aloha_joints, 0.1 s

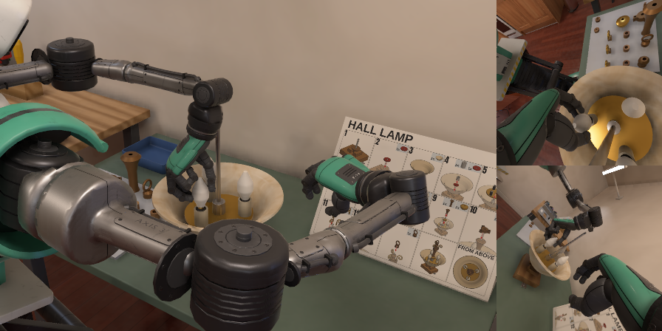R joints 83 83 -82 86 160 -69 -108, 489 -340 992, 35 47 -81, 0 87 50, 28, tips 15 25 124, 24 68 125, 6 69 125, -10 40 66, -21 39 60. L joints 97 3 -91 79 99 -103 -142, 433 -73 924, 26 -22 -94, 72 -60 34, 34, tips 15 -21 125, 23 -71 125, 5 -69 125, -10 -43 56, -22 -42 51. Torso joints 237. Base. Camera -200 -813 1504, 64 61 -47, 69 -72 1
[1.685, 0.050, -1.582, 1.378, 1.736, -1.796, -2.487, 0.35, 0.015, -0.021, 0.125, 0.023, -0.071, 0.125, 0.005, -0.069, 0.125, -0.010, -0.043, 0.056, -0.022, -0.042, 0.051, 1.452, 1.453, -1.437, 1.494, 2.787, -1.213, -1.891, 0.29, 0.015, 0.025, 0.124, 0.024, 0.068, 0.125, 0.006, 0.069, 0.125, -0.010, 0.040, 0.066, -0.021, 0.039, 0.060, 0.237, 0.000, 0.000, 0.000]

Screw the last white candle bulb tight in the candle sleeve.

[1.665, 0.067, -1.561, 1.359, 1.784, -1.723, -2.131, 0.44, 0.015, -0.015, 0.124, 0.023, -0.077, 0.125, 0.005, -0.076, 0.125, -0.010, -0.042, 0.058, -0.022, -0.041, 0.052, 1.450, 1.453, -1.438, 1.494, 2.788, -1.212, -1.893, 0.30, 0.015, 0.025, 0.124, 0.024, 0.067, 0.125, 0.006, 0.069, 0.125, -0.010, 0.040, 0.066, -0.021, 0.039, 0.060, 0.237, 0.000, 0.000, 0.000]
